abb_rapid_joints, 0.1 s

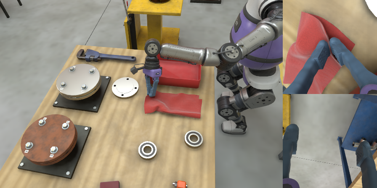R joints 119 9 -91 81 -62 98 -106, 445 6 201, 0 0 -100, 0 100 0, 100. L joints 79 49 -59 49 -139 100 33, 586 635 32, -3 47 -88, 67 -65 -37, 2. Torso joints 161. Camera 455 1271 809, 17 -62 -77, -98 -20 -6
T_ROB_R: MoveAbsJ [118.7,9.0,-90.7,80.8,-62.4,98.0,-106.4], vmax, fine, tool0;
T_ROB_R: g_MoveTo 100.0;
T_ROB_L: MoveAbsJ [78.5,48.5,-59.4,48.7,-139.3,99.5,33.1], vmax, fine, tool0;
T_ROB_L: g_MoveTo 2.0;
Set_torso [160.6];

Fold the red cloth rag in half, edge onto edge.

T_ROB_L: MoveAbsJ [77.8,48.3,-59.5,48.8,-139.2,98.8,33.4], vmax, fine, tool0;
T_ROB_L: g_MoveTo 30.1;
